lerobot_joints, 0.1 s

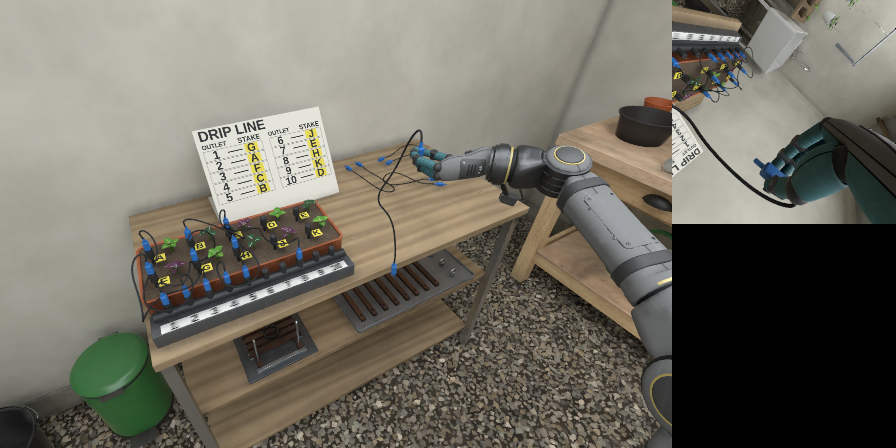R joints 39 18 28 62 71 60 -163, 615 -3 1242, 99 14 -7, -14 99 0, 8, tips 13 29 105, 17 50 105, 4 50 105. Torso joints 416. Base. Camera 153 366 1544, 71 -31 -63, -40 -92 0
{"j1.pos": 39.1, "j2.pos": 18.4, "j3.pos": 28.2, "j4.pos": 62.4, "j5.pos": 70.9, "j6.pos": 60.1, "j7.pos": -162.8, "grip.pos": 10, "thumb_x.pos": 12.6, "thumb_y.pos": 29.2, "thumb_z.pos": 104.8, "index_x.pos": 17.0, "index_y.pos": 49.6, "index_z.pos": 105.3, "middle_x.pos": 3.7, "middle_y.pos": 49.9, "middle_z.pos": 105.0, "t1.pos": 416.4, "forward.pos": 0.0, "left.pos": 0.0, "turn_left.pos": 0.0}

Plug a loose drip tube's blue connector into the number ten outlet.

{"j1.pos": 40.1, "j2.pos": 14.5, "j3.pos": 29.7, "j4.pos": 72.4, "j5.pos": 75.7, "j6.pos": 57.1, "j7.pos": -169.5, "grip.pos": 0, "thumb_x.pos": 13.8, "thumb_y.pos": 45.5, "thumb_z.pos": 99.3, "index_x.pos": 17.0, "index_y.pos": 37.9, "index_z.pos": 100.6, "middle_x.pos": 3.9, "middle_y.pos": 44.3, "middle_z.pos": 102.4, "t1.pos": 416.4, "forward.pos": 0.0, "left.pos": 0.0, "turn_left.pos": 0.0}
